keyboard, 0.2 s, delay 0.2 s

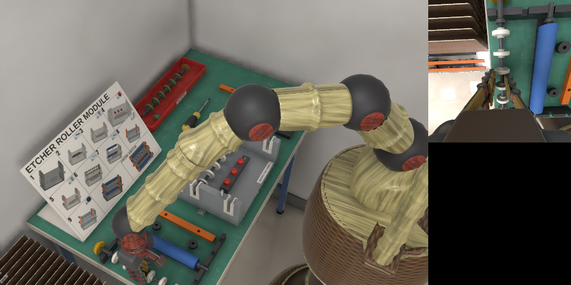R -195 1203 538, 0 100 0, 49 0 87, 21. Base. Camera 1232, 0 76 65, 100 0 0

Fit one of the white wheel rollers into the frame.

> r14 w1 x10
